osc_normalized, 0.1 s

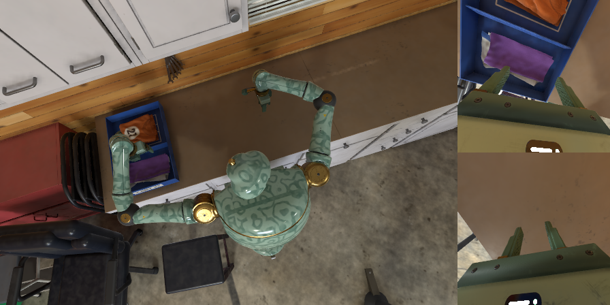R 532 -169 113, -10 0 -100, 100 0 -10, 46. L 437 485 190, 14 2 -99, 11 -99 -1, 94. Base. Camera -62 63 1246, 33 1 -94, -28 -95 -11

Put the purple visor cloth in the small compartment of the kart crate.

[0.000, 0.000, 0.000, 0.000, 0.000, 0.000, 0.17, 0.027, -0.077, 0.029, 0.010, -0.029, 0.029, -0.76, 0.000, 0.000, 0.000]
